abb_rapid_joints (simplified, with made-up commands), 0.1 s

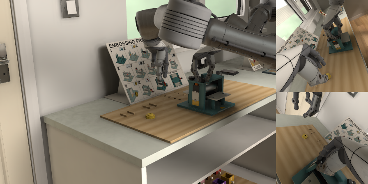R joints 100 38 -85 128 59 -75 95, 530 80 912, 0 0 -100, 92 39 0, 11, tips 16 35 135, 26 61 135, 7 63 136, -11 45 62. L joints 97 90 -85 120 118 -50 -16, 568 285 958, 0 0 -100, -50 87 0, 29, tips 15 -28 134, 25 -73 136, 7 -73 135, -11 -44 72. Torso joints 555. Base. Camera -283 1229 1281, 69 -67 -29, -70 -71 -3
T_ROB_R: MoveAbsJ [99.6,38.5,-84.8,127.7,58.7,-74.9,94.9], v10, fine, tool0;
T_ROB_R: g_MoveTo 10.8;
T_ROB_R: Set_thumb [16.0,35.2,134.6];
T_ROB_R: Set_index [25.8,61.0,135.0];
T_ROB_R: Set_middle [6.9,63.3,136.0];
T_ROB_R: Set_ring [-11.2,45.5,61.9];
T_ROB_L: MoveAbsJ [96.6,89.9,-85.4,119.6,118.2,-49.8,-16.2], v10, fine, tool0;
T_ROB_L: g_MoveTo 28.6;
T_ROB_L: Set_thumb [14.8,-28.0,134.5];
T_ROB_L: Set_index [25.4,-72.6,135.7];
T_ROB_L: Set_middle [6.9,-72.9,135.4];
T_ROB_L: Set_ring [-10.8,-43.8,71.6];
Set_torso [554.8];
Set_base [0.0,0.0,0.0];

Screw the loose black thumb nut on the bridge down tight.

T_ROB_R: MoveAbsJ [99.6,38.4,-84.8,127.6,58.9,-74.9,94.7], v10, fine, tool0;
T_ROB_R: g_MoveTo 9.2;
T_ROB_R: Set_thumb [16.0,35.1,133.6];
T_ROB_R: Set_index [26.0,60.2,135.0];
T_ROB_R: Set_middle [6.9,62.8,135.0];
T_ROB_R: Set_ring [-11.2,46.3,61.4];
T_ROB_L: g_MoveTo 28.5;
T_ROB_L: Set_thumb [14.6,-28.0,134.5];
T_ROB_L: Set_middle [6.9,-73.0,135.4];
T_ROB_L: Set_ring [-10.8,-43.8,71.7];
Set_base [-0.1,0.1,0.0];
